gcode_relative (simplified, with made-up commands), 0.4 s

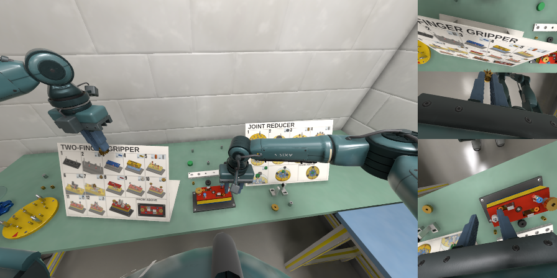R 422 -57 115, -1 0 -100, -8 100 0, 37. L 393 349 330, 0 0 -100, -1 -100 0, 12. Base. Head 5 38. Camera 115 7 596, 78 7 -62, 9 -100 0

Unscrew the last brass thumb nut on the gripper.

T1 G91 G1 X0.8 Y87.0 Z-0.5 A-0.2 B-0.3 C-45.8 S36.8
T2 G91 G1 X0.0 Y0.0 Z0.0 A0.0 B0.0 C0.0 S0.2
